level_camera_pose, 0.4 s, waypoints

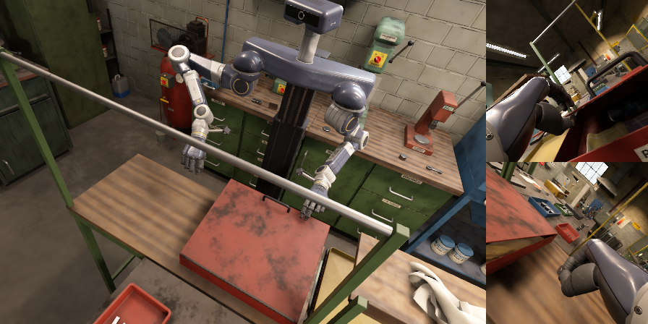R -77 727 718, -4 94 -34, -11 -34 -93, 0, tips 31 54 83, 19 36 119, 6 44 75, -10 41 66, -22 39 60. L 335 736 570, -37 57 -73, 26 82 51, 13, tips 15 -33 124, 24 -61 125, 6 -61 125, -10 -40 66, -21 -39 59. Base. Camera 873, 10 66 74, 99 -15 0
R481682430496594466489466407000t500500500i500500500m500500500r500500500l500500500 L584684392463557427526582551013t500500500i500500500m500500500r500500500l500500500 B500500500

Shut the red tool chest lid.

Rt492493499i498508504 L584690393463555425525583549012t501498500l501500499
